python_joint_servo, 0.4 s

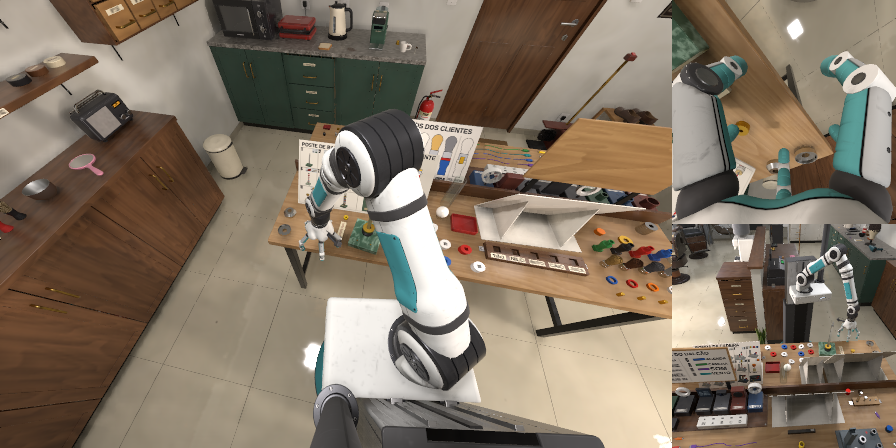R joints -34 38 116 5 24 -52, 449 270 76, 1 5 -100, 14 99 5, 130, tips 0 -73 147, 70 -23 146, 43 59 146, -43 59 146, -70 -23 146. Torso joints 755. Base. Camera 12 191 888, 54 2 -84, 3 -100 0
arm.servo_j([-0.588, 0.669, 2.018, 0.082, 0.416, -0.912])
arm.gripper.move(0.130)
arm.move_thumb(0.000, -0.073, 0.147)
arm.move_index(0.070, -0.023, 0.146)
arm.move_middle(0.043, 0.059, 0.146)
arm.move_ring(-0.043, 0.059, 0.146)
arm.move_little(-0.070, -0.023, 0.146)
torso.move(0.755)
base.move(0.000, 0.000, 0.000)

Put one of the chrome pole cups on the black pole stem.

arm.servo_j([-0.658, 0.854, 1.651, 0.020, 0.619, -0.890])
arm.move_index(0.069, -0.023, 0.147)
arm.move_middle(0.042, 0.059, 0.146)
arm.move_ring(-0.042, 0.059, 0.146)
arm.move_little(-0.069, -0.023, 0.147)
